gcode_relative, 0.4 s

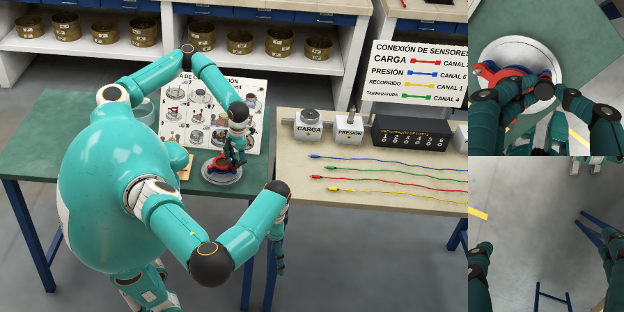R 297 -383 162, 0 0 -100, 0 100 0, 126, tips 0 -75 146, 12 74 147, -12 74 147. L 405 72 87, 0 4 -100, 20 -98 -3, 16, tips 0 17 146, 12 -17 147, -12 -15 146. Base. Camera -185 -1083 1260, 34 67 -66, 91 -42 4

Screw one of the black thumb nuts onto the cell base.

T2 G91 G1 X-1.4 Y0.1 Z-0.1 A-0.2 B-0.2 C-38.9 S1.1
